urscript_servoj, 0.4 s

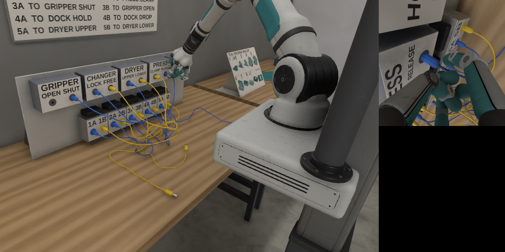R joints 31 44 82 -144 -35 -20, 721 -300 230, 50 9 -86, -70 63 -34, 32, tips 0 29 99, 15 -5 147, 16 22 108, -9 13 146, 14 4 119. Torso joints 784. Base. Camera -81 675 593, 51 -74 -45, -80 -60 9
servoj([0.5452, 0.7765, 1.4280, -2.5128, -0.6170, -0.3501])
rq_move(204)
set_thumb([0.000, 0.029, 0.099])
set_index([0.015, -0.005, 0.147])
set_middle([0.016, 0.022, 0.108])
set_ring([-0.009, 0.013, 0.146])
set_little([0.014, 0.004, 0.119])
set_torso([0.784])
set_base([0.000, 0.000, 0.0000])

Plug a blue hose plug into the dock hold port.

servoj([0.5892, 0.6397, 1.6484, -2.4064, -0.5400, -0.4215])
rq_move(205)
set_thumb([0.000, 0.028, 0.100])
set_index([0.016, -0.005, 0.147])
set_ring([-0.009, 0.013, 0.147])
set_little([0.016, 0.006, 0.116])
set_base([0.000, 0.000, 0.0001])
